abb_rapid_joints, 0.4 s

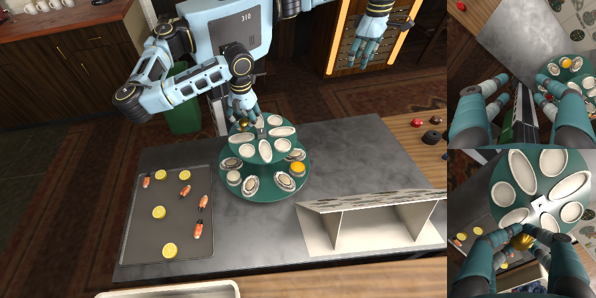R joints 79 41 -74 124 -92 102 -140, 370 -109 307, 0 -1 -100, 76 65 -1, 0, tips 20 -6 127, 19 9 128, -19 16 130, -19 -17 131. L joints 105 71 -84 116 -77 106 -17, 403 294 402, 0 0 -100, 44 -90 0, 41, tips 18 29 131, 19 -28 132, -19 -28 131, -19 29 131. Torso joints 815. Base. Camera 864 -310 824, -63 14 -77, 39 91 -15
T_ROB_R: MoveAbsJ [79.3,41.5,-74.5,123.6,-92.2,101.8,-139.6], vmax, fine, tool0;
T_ROB_R: g_MoveTo 0.0;
T_ROB_R: Set_thumb [20.0,-5.7,126.7];
T_ROB_R: Set_index [18.6,8.8,127.8];
T_ROB_R: Set_middle [-18.6,16.2,129.9];
T_ROB_R: Set_ring [-18.6,-16.5,130.7];
T_ROB_L: MoveAbsJ [104.7,71.3,-83.9,115.9,-76.5,105.7,-17.1], vmax, fine, tool0;
T_ROB_L: g_MoveTo 40.6;
T_ROB_L: Set_thumb [18.5,28.6,131.0];
T_ROB_L: Set_index [18.6,-28.2,131.6];
T_ROB_L: Set_middle [-18.6,-28.3,131.3];
T_ROB_L: Set_ring [-18.6,28.8,131.4];
Set_torso [815.0];
Set_base [0.0,0.0,0.0];

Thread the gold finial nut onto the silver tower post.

T_ROB_R: MoveAbsJ [79.6,29.2,-77.3,116.4,-94.9,100.6,-145.7], vmax, fine, tool0;
T_ROB_R: Set_thumb [18.0,9.5,117.8];
T_ROB_R: Set_index [18.6,-18.5,109.7];
T_ROB_R: Set_middle [-18.6,-17.6,109.0];
T_ROB_R: Set_ring [-18.6,19.4,108.7];
T_ROB_L: MoveAbsJ [104.7,71.3,-83.9,116.0,-76.4,105.7,-17.0], vmax, fine, tool0;
T_ROB_L: g_MoveTo 41.0;
T_ROB_L: Set_index [18.6,-28.4,131.6];
T_ROB_L: Set_middle [-18.6,-28.1,131.3];
T_ROB_L: Set_ring [-18.6,28.3,131.4];
